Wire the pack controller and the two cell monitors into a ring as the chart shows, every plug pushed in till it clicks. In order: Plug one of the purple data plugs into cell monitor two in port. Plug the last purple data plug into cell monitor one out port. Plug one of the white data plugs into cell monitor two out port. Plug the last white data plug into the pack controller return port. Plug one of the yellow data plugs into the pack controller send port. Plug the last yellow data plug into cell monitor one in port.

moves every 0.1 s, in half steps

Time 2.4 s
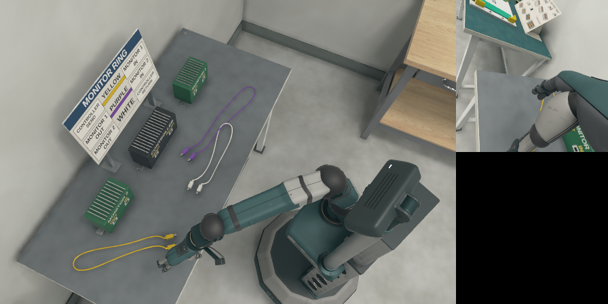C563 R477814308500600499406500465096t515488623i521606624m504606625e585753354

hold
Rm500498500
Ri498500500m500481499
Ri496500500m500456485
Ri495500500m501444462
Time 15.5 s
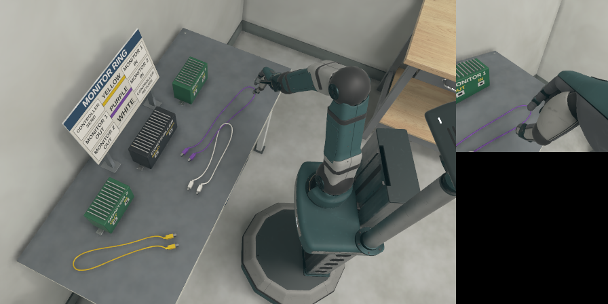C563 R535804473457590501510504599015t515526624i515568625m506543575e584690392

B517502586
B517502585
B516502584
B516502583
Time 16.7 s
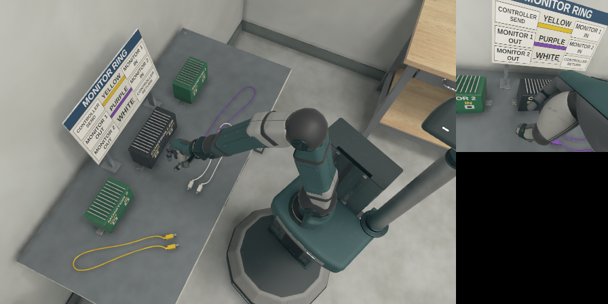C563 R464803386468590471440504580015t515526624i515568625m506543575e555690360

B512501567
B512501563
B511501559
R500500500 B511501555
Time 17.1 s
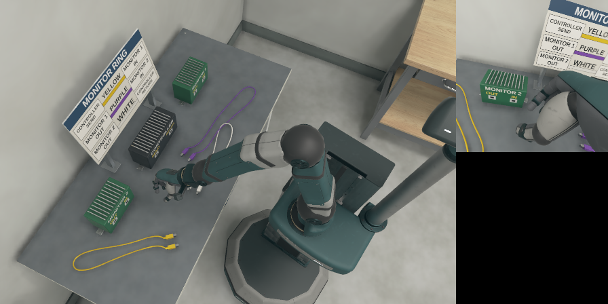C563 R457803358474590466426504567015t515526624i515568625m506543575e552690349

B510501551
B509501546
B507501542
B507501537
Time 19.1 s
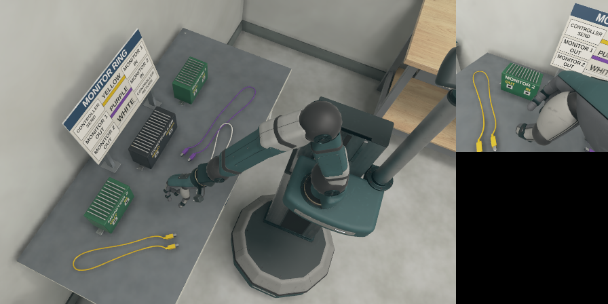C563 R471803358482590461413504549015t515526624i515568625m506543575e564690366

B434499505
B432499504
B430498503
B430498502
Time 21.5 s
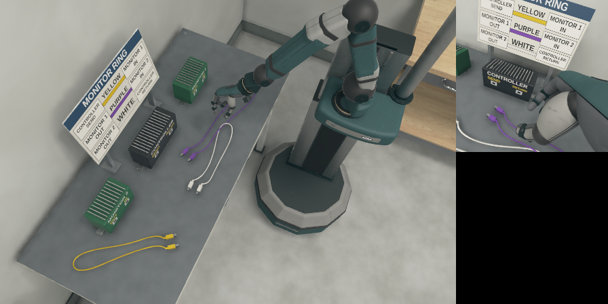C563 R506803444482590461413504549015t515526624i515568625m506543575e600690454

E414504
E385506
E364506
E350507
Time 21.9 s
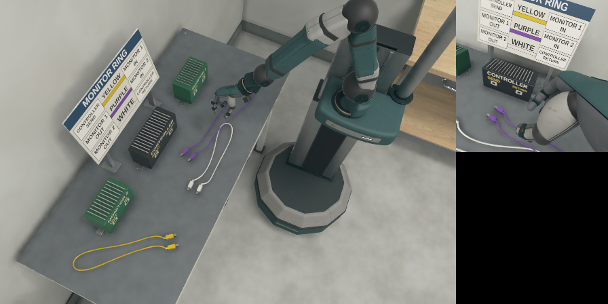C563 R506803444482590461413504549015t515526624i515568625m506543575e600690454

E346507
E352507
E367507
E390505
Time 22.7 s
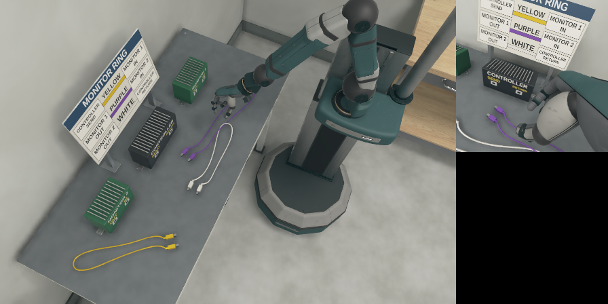C563 R506803444482590461413504549015t515526624i515568625m506543575e600690454

hold
hold
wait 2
R484514499496502502500
R468528499495506506500
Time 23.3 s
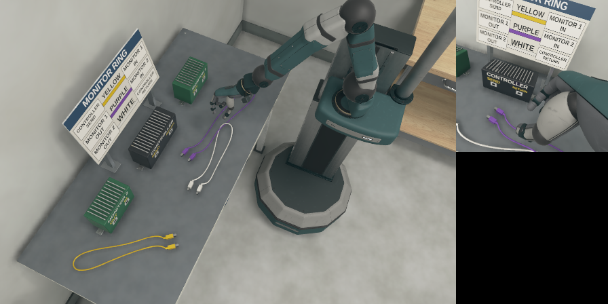C563 R505804444481590460413504550015t515526624i515568625m506543575e598691454

R453546496491508509500
R448556496489512511500
R448566498487512513500
R448576498485514515500
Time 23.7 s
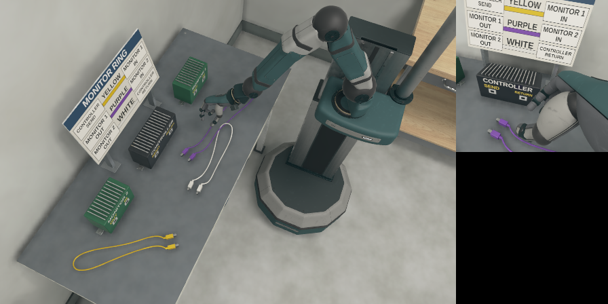C563 R492818442470584455418501557015t515525624i515568625m506543575e581699454

R452584498483514515500
R460586497485512515500
R470584498485512515500
R478580500485512515500
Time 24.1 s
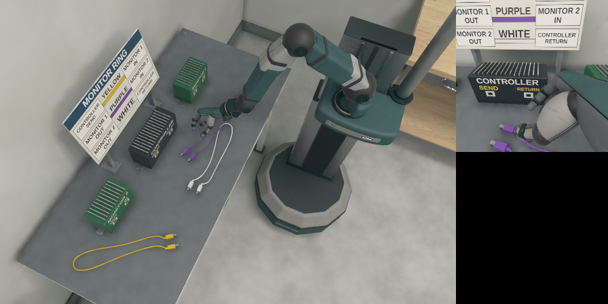C563 R483836441457574448423500564015t515525624i515568625m506543575e563715453

R486570501487510511500
R492554501489508509500
R498528502
R500510502
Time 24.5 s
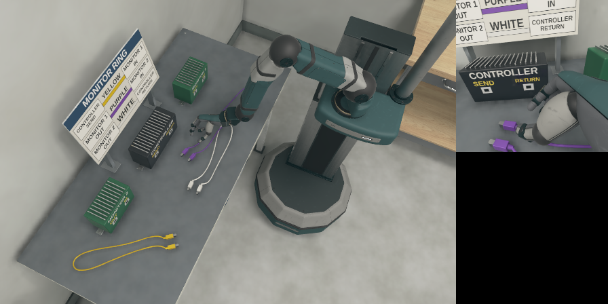C563 R481845441451568446426500567015t515525624i515568625m506543575e554727453

hold
hold
hold
hold
R485512491500498500500
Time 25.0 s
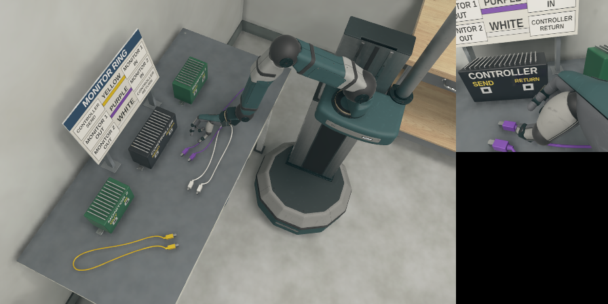C563 R481845441451568446426500568015t515525624i515568625m506543575e554727453

R466526483
R456536478500496500500
R454538476500496500500
R464536481500496502500
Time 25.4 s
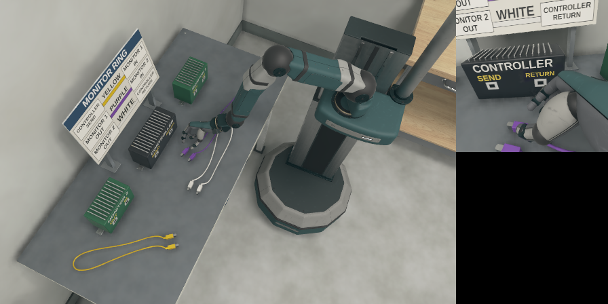C563 R472852436452568445424500565015t515525624i515568625m506543575e550736450

R479534490
R492532497
R498528500
R500516500
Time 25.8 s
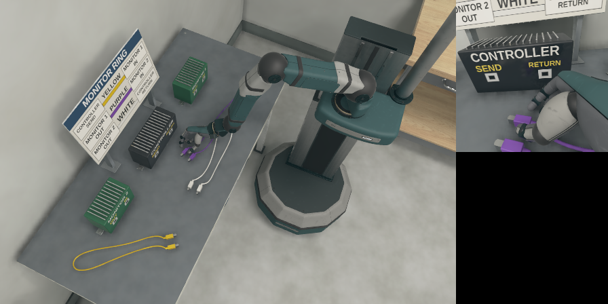C563 R470860435453568444424500565015t515525624i515568625m506543575e547743449

hold
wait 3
Rt500504500i500497500
hold
Rt500504500i500497500
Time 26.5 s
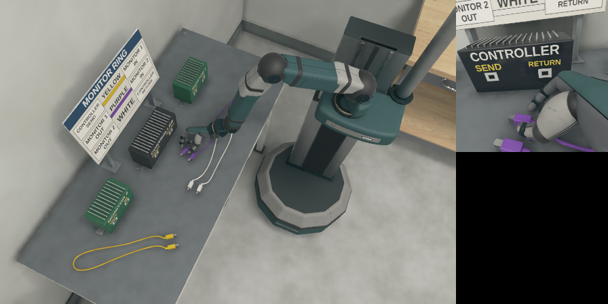C563 R469860435452568444424500565011t515528624i515566625m506543575e547744449

Rt500504500i500496500
hold
Rt500503500i500496500
Rt500503500i500496500
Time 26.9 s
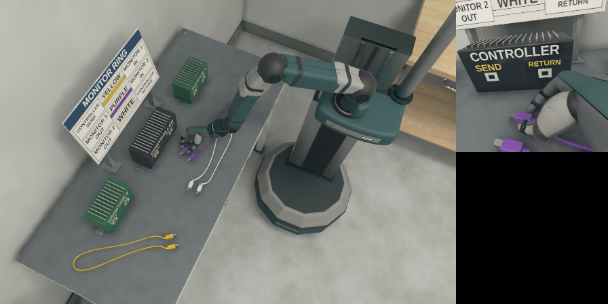C563 R469860435452568444424500565006t515532624i515562625m506543575e547744449

Rt500503500i500496500
Rt500504500i501496500
Rt500499500i501496500
Rt500503499i500497499m500500499
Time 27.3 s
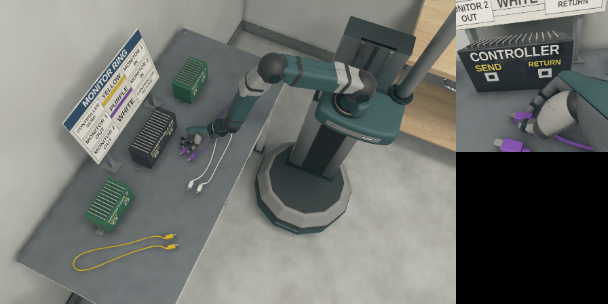C563 R469860435452568444424500565004t515532625i516559626m506543575e547744449

Rt501509497i501492497m500500497
Rt502516495i502487495
Rm500500497
Rt501515495i502487495m500500497
Rm500500497
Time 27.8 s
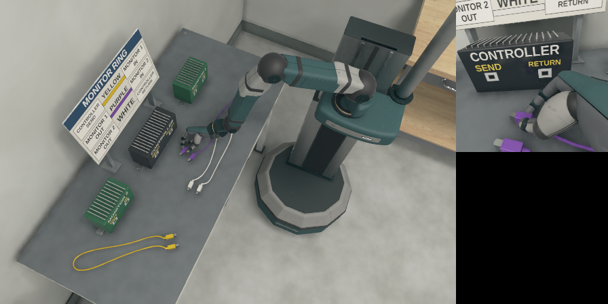C563 R469860435452568444424500565001t515535624i516558625m506544571e547744449

Rm500500497
Rm500500497
hold
R500490500m500500497
R500470500
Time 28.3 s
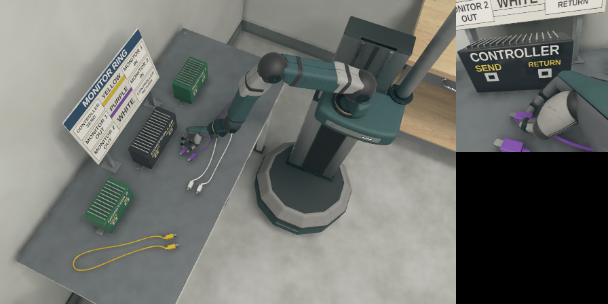C563 R469859435452568444424500565001t515535624i516558625m506544567e547743449

R500452500498502498500t502514495m500500497
R502444498492506497500
R502444494478514496500
R501456488459524493500m500501498
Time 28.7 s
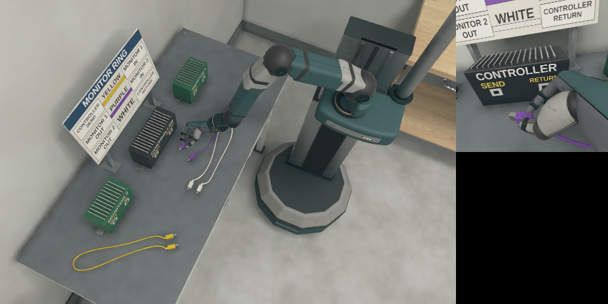C563 R470848434451564441427507568001t515535624i516558625m506544564e551733449

R501468484449532492500
R503478484445534492500
R503488484445534492500
R505500482443534491500
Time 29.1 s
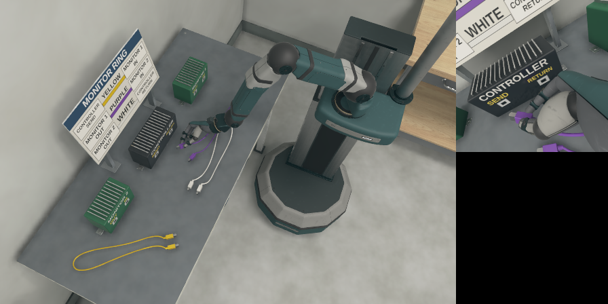C563 R469842431438541433447540575002t515535624i516558625m507545563e553730447

R504506480443536489500
R502506480443536489500
R502504480445536488500
R504502478445536486500
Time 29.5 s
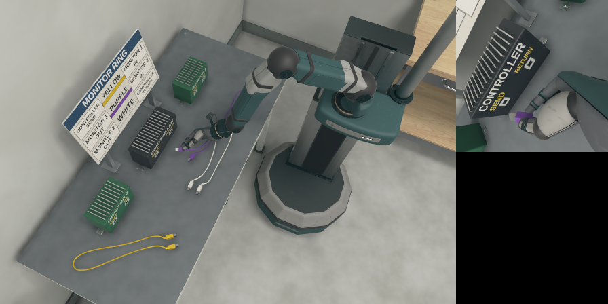C563 R470842426423519439471574561002t515535624i516558625m507545563e553731444

R502502478447534486500
R502500478449534486500
R502498480455530488500
R501498484465524491500
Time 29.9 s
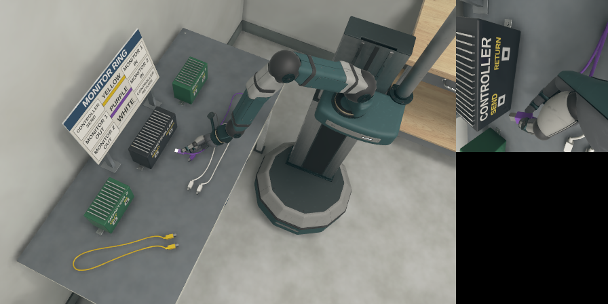C563 R470842423411507456491594533002t515535624i516558625m507545563e554730440

R501498488477516494500
R502500494490506497500
hold
R500500500
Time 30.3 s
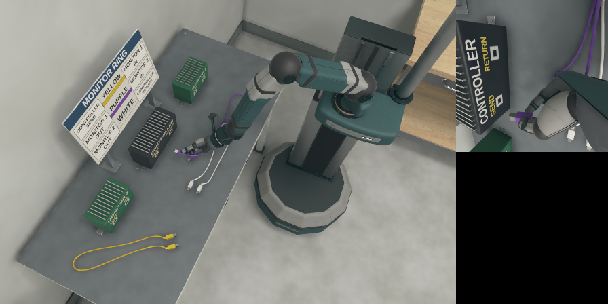C563 R470841421408506461496597523002t515535624i516558625m507545563e554730439

hold
R500498500500500500500
hold
R500500500
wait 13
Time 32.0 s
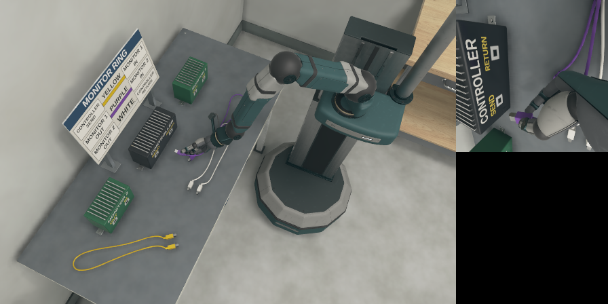C563 R470841421408506461496597523002t515535624i516558625m507545563e554730439

B503500500
B512500500
B524500500
B536500500
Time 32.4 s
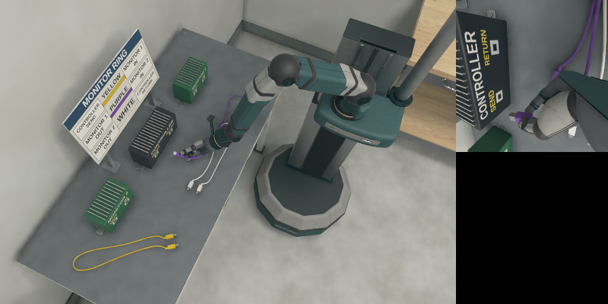C563 R469841419408506462496597523002t515535624i516558625m507545563e552730434

B546500501
B554500501
B559500501
B563500501
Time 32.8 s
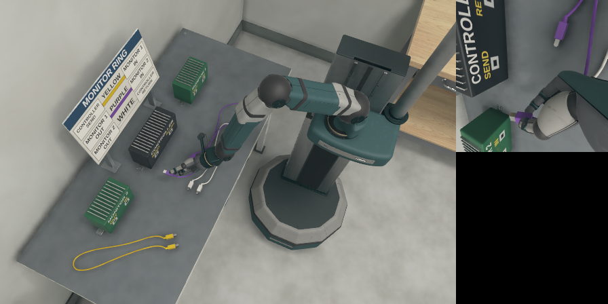C563 R459841395408506461496597523002t515535624i516558625m507545563e543730413

B564500501
B564500500
B560500500
B553500500
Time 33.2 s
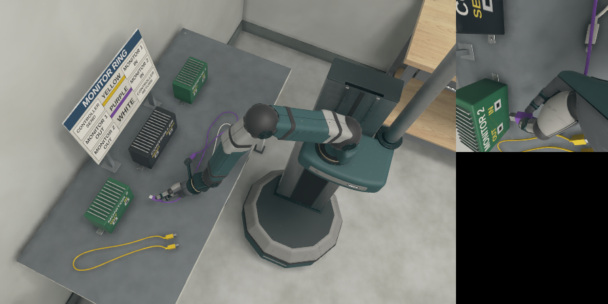C563 R448842369408506461496597523002t515535624i516558625m507545563e533730387

B545500500
B536500500
B525500500
B513500500
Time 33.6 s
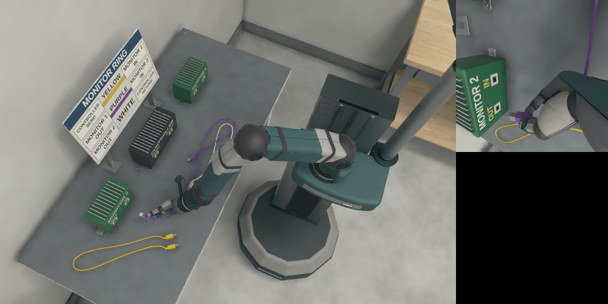C563 R442842354408506461496597524002t515535624i516558625m507545563e527730372

hold
hold
hold
hold
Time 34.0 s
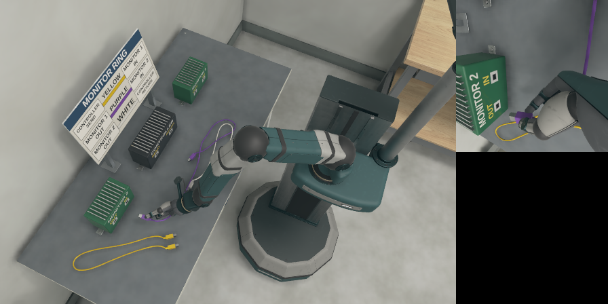C563 R442841354408506461496597523002t515535624i516558625m507545563e526730371

Rt506513496
Rt508513496
hold
hold
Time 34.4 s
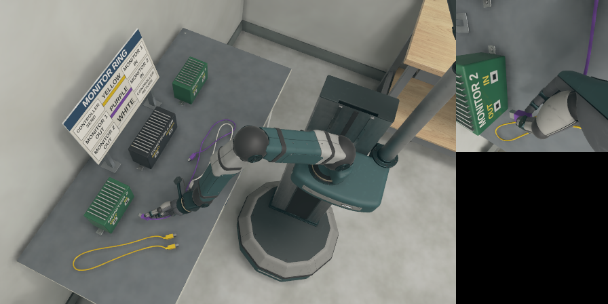C563 R442841354408506461496597523002t522535624i516558625m507545563e526730371

Rt500512496
Rt496512496
hold
hold
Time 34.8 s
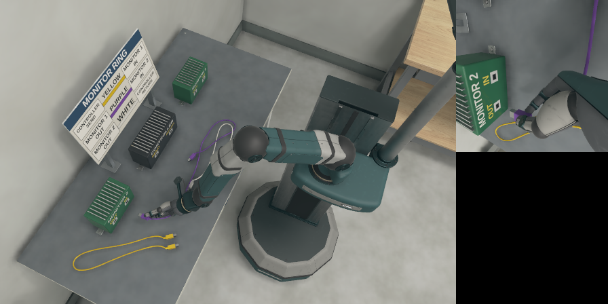C563 R442841354408506461496597523002t520535624i516558625m507545563e526730371

hold
hold
hold
hold
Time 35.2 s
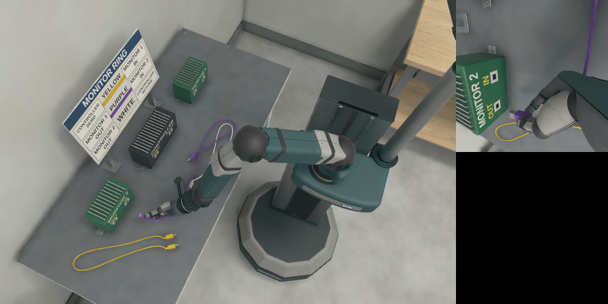C563 R442841354408506461496597523002t519535624i516558625m507545563e526730371

hold
hold
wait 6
R489512517498506498500
R479526534498510494500
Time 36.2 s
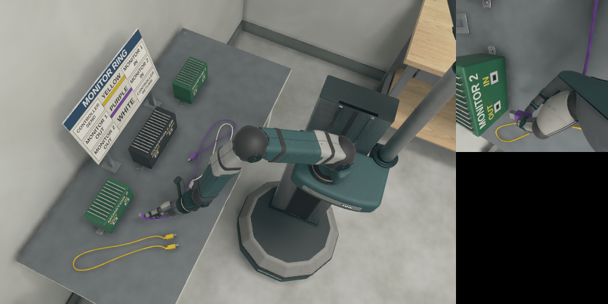C563 R442842354408506462497597523002t519535624i516558625m507545563e526731372

R471536544495512492500
R468540549495514492500
R468534547495514492500
R467526539496512494500
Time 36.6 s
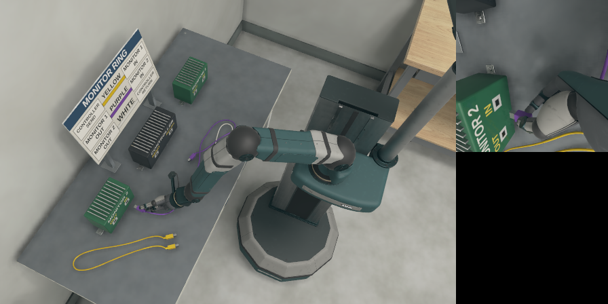C563 R435850364405510471504598520002t519535624i516558625m507545563e522738376

R468514527
R471506514500504498500
R482500505
hold
